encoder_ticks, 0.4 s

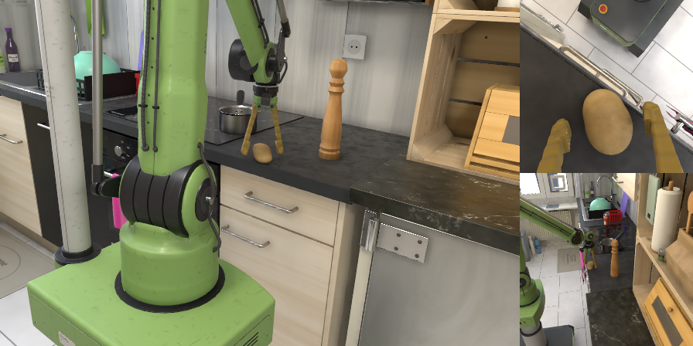R joints -16 6 131 0 90 -32, 525 140 930, -1 0 -100, -75 66 0, 86. Torso joints 172. Camera -431 -527 1312, 76 54 -36, 59 -81 5
1861,2115,3540,2045,3067,1682,86,172

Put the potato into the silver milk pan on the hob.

1862,2130,3564,2045,3068,1681,86,172
